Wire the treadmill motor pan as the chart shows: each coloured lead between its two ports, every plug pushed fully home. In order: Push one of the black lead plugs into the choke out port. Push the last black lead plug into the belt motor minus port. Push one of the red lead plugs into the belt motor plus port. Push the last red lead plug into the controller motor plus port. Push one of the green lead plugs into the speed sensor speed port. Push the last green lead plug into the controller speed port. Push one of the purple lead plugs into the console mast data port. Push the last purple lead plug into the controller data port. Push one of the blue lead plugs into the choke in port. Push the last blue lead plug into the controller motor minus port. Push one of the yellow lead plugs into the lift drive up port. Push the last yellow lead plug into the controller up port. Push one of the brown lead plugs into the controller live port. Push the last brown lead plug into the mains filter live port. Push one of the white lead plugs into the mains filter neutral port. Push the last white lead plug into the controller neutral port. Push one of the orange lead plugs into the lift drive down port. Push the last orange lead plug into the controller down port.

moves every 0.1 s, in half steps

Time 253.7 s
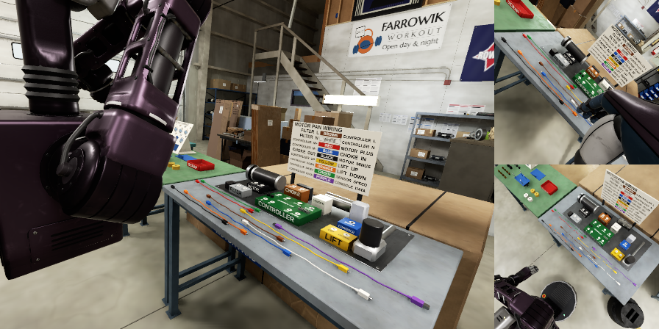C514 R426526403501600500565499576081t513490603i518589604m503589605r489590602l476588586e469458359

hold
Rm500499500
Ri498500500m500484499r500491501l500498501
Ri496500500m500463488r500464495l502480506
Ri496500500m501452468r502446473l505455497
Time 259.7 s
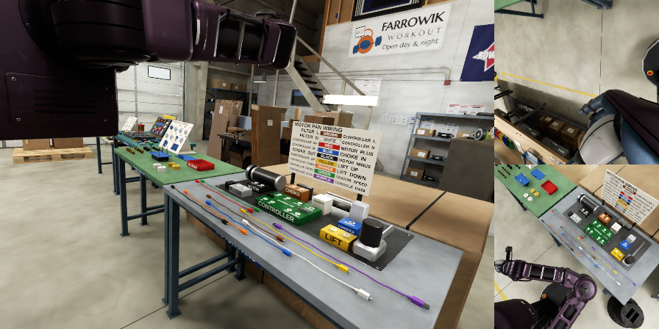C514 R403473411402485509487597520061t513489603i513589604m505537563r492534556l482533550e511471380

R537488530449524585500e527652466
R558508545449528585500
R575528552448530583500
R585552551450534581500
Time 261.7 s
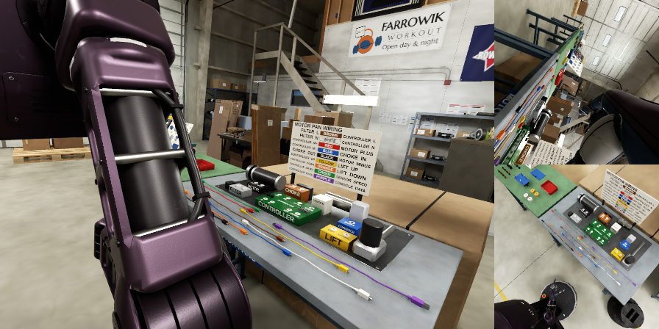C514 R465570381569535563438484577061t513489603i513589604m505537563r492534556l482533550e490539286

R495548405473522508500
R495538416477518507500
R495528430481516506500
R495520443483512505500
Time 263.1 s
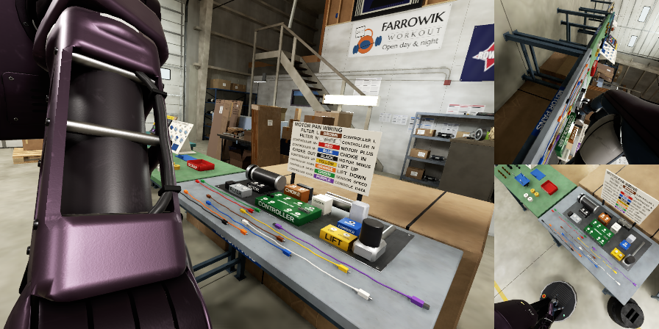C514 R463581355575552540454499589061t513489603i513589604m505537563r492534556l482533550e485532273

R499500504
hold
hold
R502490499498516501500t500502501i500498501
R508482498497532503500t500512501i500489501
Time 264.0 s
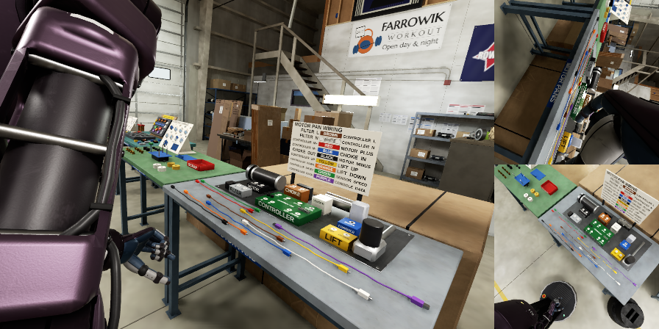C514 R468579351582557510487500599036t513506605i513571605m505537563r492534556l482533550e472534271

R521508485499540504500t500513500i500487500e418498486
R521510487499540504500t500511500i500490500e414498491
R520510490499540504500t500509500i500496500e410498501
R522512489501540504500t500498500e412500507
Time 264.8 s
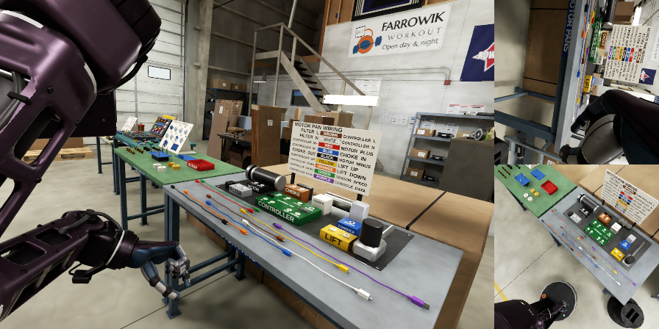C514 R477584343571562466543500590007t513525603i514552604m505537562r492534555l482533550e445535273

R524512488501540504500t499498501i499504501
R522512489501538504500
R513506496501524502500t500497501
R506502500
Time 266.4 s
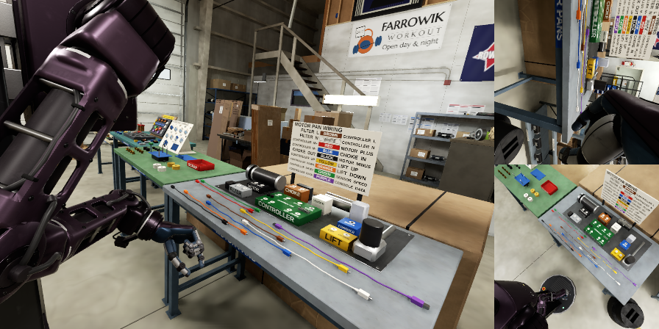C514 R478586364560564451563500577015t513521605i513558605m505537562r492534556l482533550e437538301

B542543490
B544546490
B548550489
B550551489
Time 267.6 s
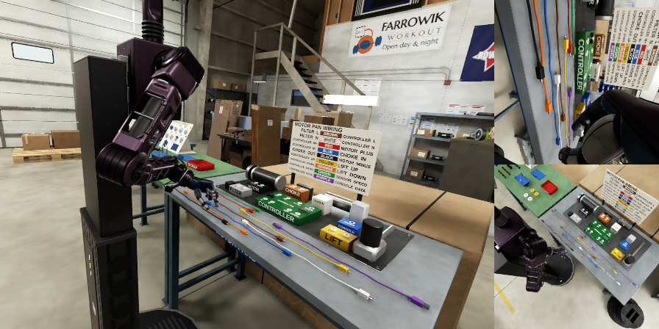C514 R476586447555564445571500571015t513521605i513558605m505537562r492534556l482533550e429538386

B541543490
B537538491
B533534492
B529530494
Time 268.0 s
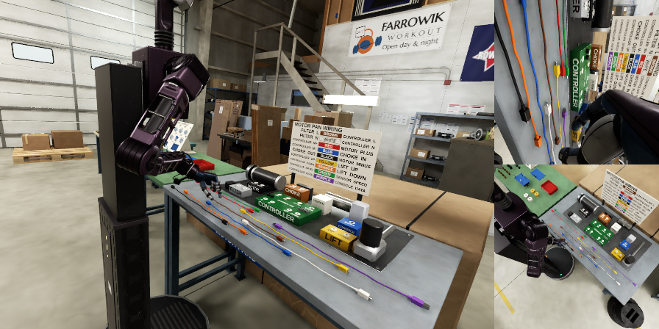C514 R477586467553564444572500569015t513521605i513558605m505537562r492534556l482533550e429538408

B524526495
B519520496
B514515496
B508509498
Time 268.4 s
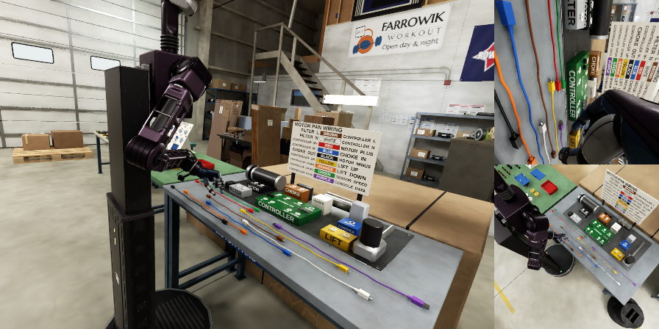C514 R478586477553564443573500568015t513521605i513558605m505537562r492534556l482533550e428538421

hold
hold
R501504496
R510530486e491496499
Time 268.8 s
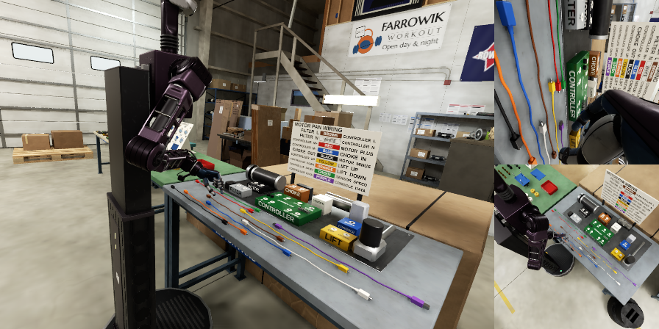C514 R478586476553564444573500568015t513521605i513558605m505537562r492534556l482533550e428538422

R520558477e483492499
R527580466500498500500e491496499
R532586461
R527578464503498501500
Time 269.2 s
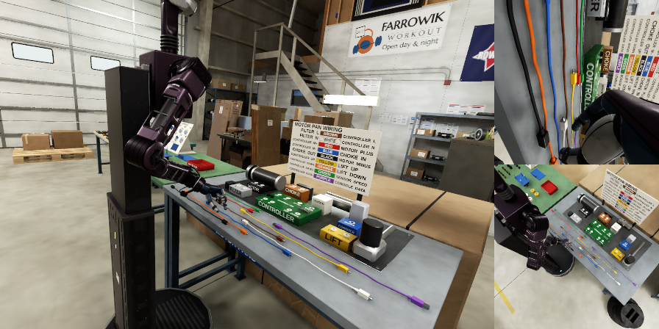C514 R483602469553563444573500569015t513521605i513558605m505537562r492534556l482533550e428538422

R522562476
R513546488
R509530495
R504516501
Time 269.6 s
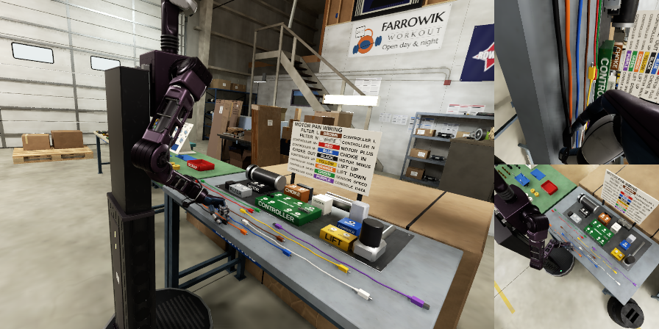C514 R486611466553564445572499569015t513521605i513558605m505537562r492534556l482533550e432540423

hold
R501502502
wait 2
R499500504t500506500i500496500
hold
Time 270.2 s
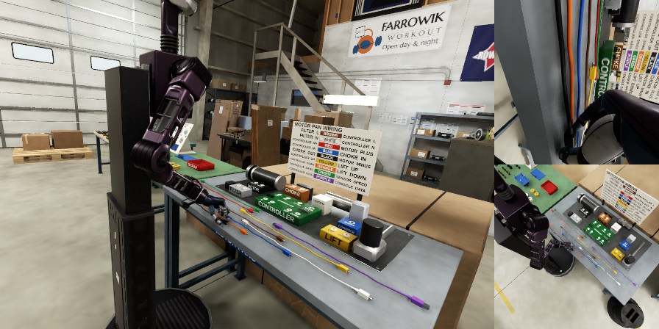C514 R486611466553564445572499569012t513523605i512557605m505537562r492534556l482533550e432540423

R499500504i500495500
Rt500505500i501494500
Rt500505500i501494500
Rt500505500i501493500
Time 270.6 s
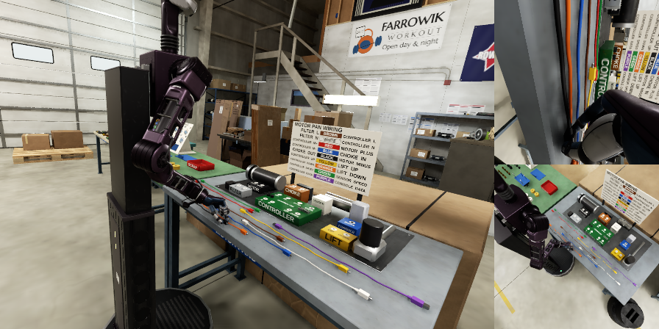C514 R486611467553564445572499569004t513529605i513554606m505537562r492534556l482533550e432541423

Rt500505500i501493500
Rt500502499i501495499r500500499
Rt501510497i502488496m500500499
Rt501516494i503481493m500500497r500500497l501500498
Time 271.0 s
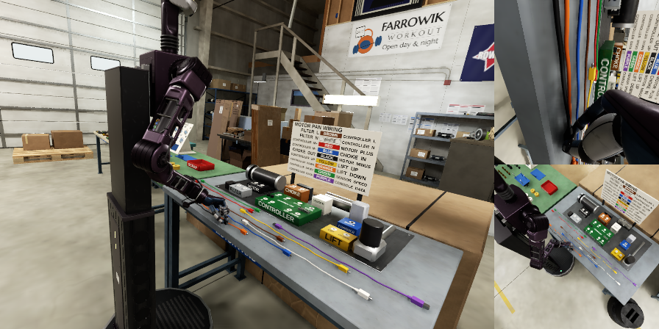C514 R486611467553564445572499569002t513530605i513552606m505537562r492534555l482533550e432541423

Rt502520493i504479492
Rm500500497
R498498501m500500497r500500498l501500498
R500476500t502518493r500500498
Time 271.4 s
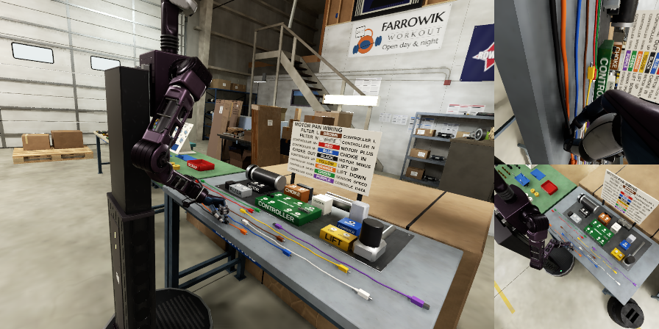C514 R486610466553564445572499569000t512532605i517551607m505537558r492533553l483533547e432540423

R508452493502500506500m500500497r500500498l501500498
R530434470507504508500
R550430447514506512500m500500498r500500498l500500498
R566444429517508514500m500500498r500500498e552442419
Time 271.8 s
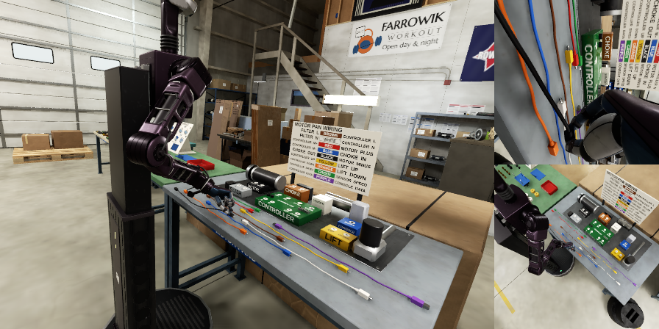C514 R493598459547572448574500567000t509533604i518550606m505537556r492533551l483533545e434534413

R574458420517508516500e569436420
R576470420517508516500m500500498r500501498l500501499e573432427
R574472422517508516500e572426436
R572474421517510514500e571420444
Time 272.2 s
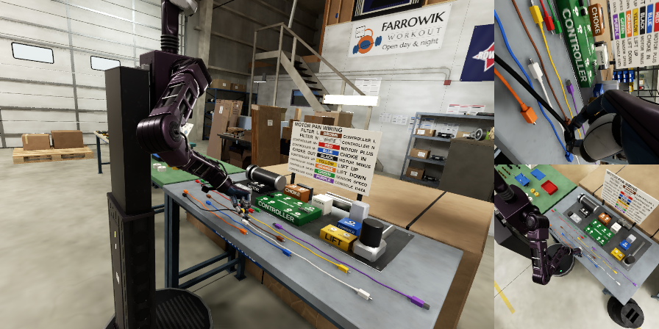C514 R507592442536582456578500563000t509533604i518550606m505537553r492534548l482534544e448520397

R573474419517510514500
R577476417519510513500
R581476422519508513500m500501499r499501499l500501499e528442476
R583472436517508514500e507472489
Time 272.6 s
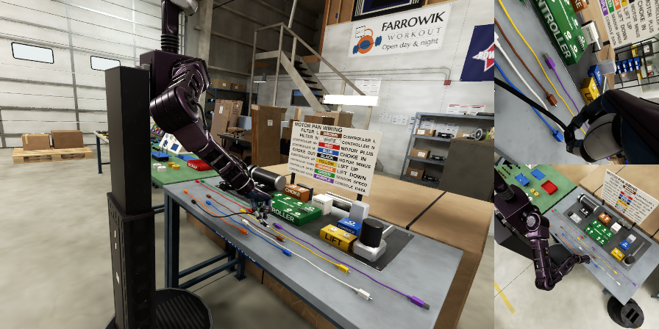C514 R523588425525591465582500558000t508533604i518550606m505538553r492535548l482534543e459504390

R583466457519510513500e511490496
R567468515520510510500e527510506
R547476571520508510500e533534517
R529484606518508511500e539546524
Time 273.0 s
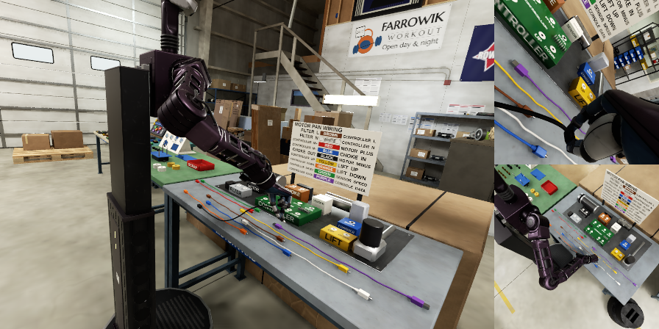C514 R535582431515596477585499552000t508533604i518550606m505538552r491535548l482535543e463506390

R517488614519508513500t508517494r500501499e546544527
R511490616521508512500
R511490614521508512500
R510488612521508512500
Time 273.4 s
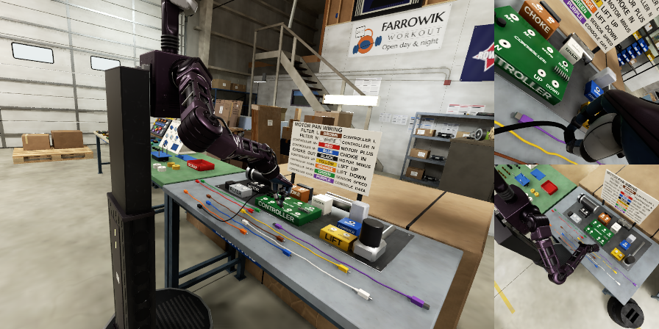C514 R538580454506599490588500547000t508533604i518550606m505538552r491536547l482535543e472515397

R510486612522508510500
R510486612522508510500
R509486617522508510500
R509488617522508510500
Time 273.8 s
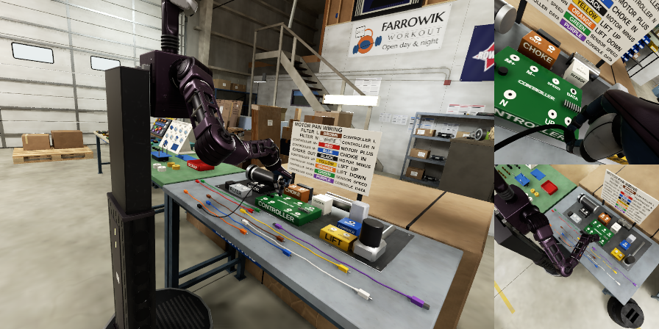C514 R540578477499600505591499542000t508533604i518550606m505538552r491536547l482535543e481526408

R509490617522508510500
R508492613522508510500
R510490612524508509500
R507490611523508507500
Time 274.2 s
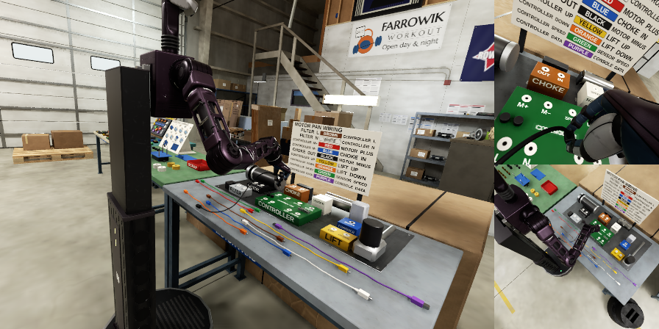C514 R542576501492598521593500536000t508533604i518550606m505538552r491536547l482535543e486537424

R506490613523508507500
R504492614523508507500
R508492613523510507500
R515490608523510507500
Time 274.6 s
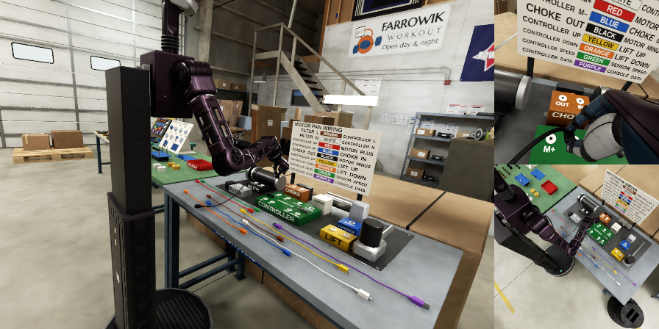C514 R543574524489593536595500530000t508533604i518550606m505538552r491536547l482535543e488545443

R524488604523508505500
R547486590523508505500
R571488574523508505500t509518493
R597492547523510505500
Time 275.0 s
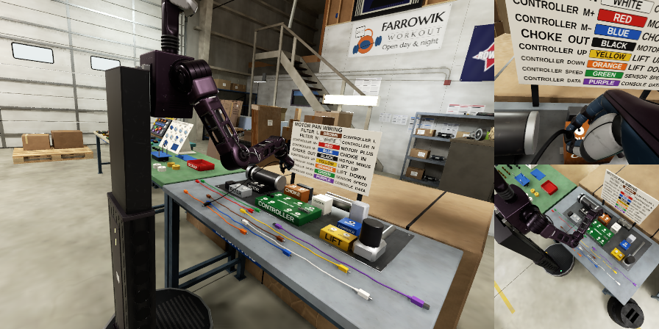C514 R555572542487585551597500525000t508533604i518550606m505538552r491536547l482535543e493544461

R604502524523510505500
R590528507520508504500
R567554500518506503500
R534562496510506499500
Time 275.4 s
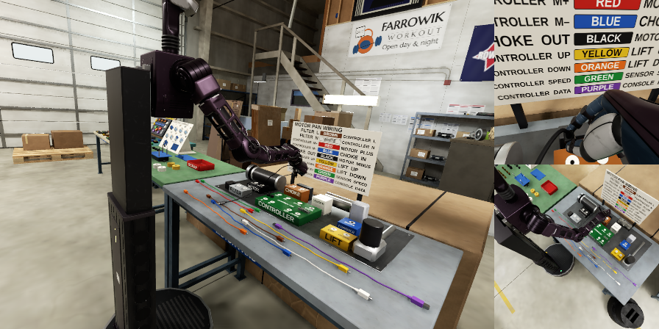C514 R571579545486577562598500521000t508533604i518550606m505538552r491536547l482535543e502538469

R511554495
R498534494
hold
hold
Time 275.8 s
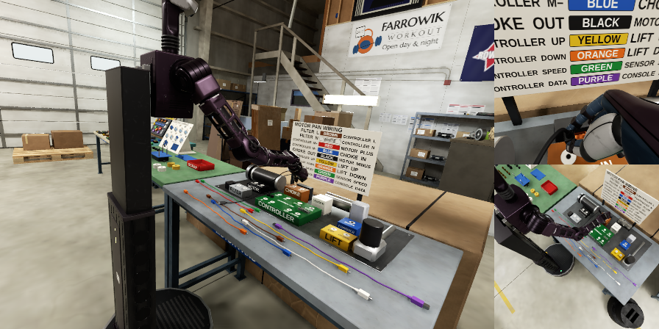C514 R572585544488577563598499520000t508533604i518550606m505538552r491536547l482535543e502537472

hold
hold
hold
hold
